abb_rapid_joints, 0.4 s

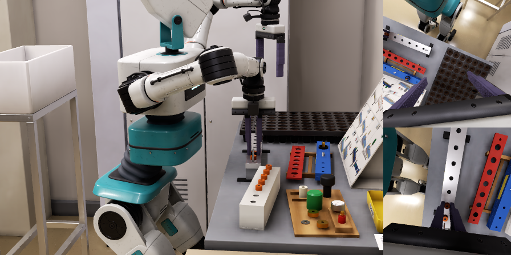R joints 112 23 -101 116 -73 79 -12, 344 -49 76, 0 0 -100, 98 19 0, 16. L joints 6 133 18 113 -41 92 -111, 315 332 262, 0 0 -100, -66 75 0, 128. Torso joints 273. Base. Camera 739 -1768 615, -32 91 -25, 95 32 -3
T_ROB_R: MoveAbsJ [112.1,23.1,-101.3,116.3,-72.8,79.2,-11.5], vmax, fine, tool0;
T_ROB_R: g_MoveTo 16.3;
T_ROB_L: MoveAbsJ [6.1,133.4,17.6,112.8,-41.1,91.6,-110.5], vmax, fine, tool0;
T_ROB_L: g_MoveTo 128.0;
Set_torso [273.2];
Set_base [0.0,0.0,0.0];

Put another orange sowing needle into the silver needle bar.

T_ROB_R: MoveAbsJ [112.0,22.8,-101.4,116.1,-72.5,79.4,-11.5], vmax, fine, tool0;
T_ROB_R: g_MoveTo 30.3;
T_ROB_L: MoveAbsJ [6.1,133.5,17.7,112.6,-40.9,91.7,-110.6], vmax, fine, tool0;
Set_torso [272.4];
Set_base [-0.1,0.0,0.0];
